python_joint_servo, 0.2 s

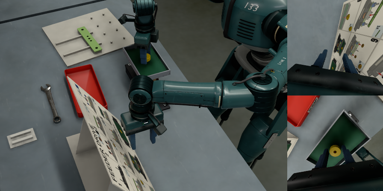R joints 105 40 -104 115 -80 82 114, 397 -134 145, -1 1 -100, -66 -75 0, 42. L joints 97 31 -97 65 -83 89 -61, 584 223 150, 0 -1 -100, 100 -8 0, 50. Torso joints 405. Base. Camera 933 973 1128, -31 -65 -69, -90 44 -2
right.servo_j([1.841, 0.700, -1.808, 2.006, -1.397, 1.428, 1.988])
right.gripper.move(0.042)
left.servo_j([1.688, 0.546, -1.693, 1.136, -1.443, 1.556, -1.072])
left.gripper.move(0.050)
torso.move(0.405)
base.move(0.000, 0.000, 0.000)

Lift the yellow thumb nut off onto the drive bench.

right.servo_j([1.858, 0.692, -1.830, 2.001, -1.384, 1.416, 2.491])
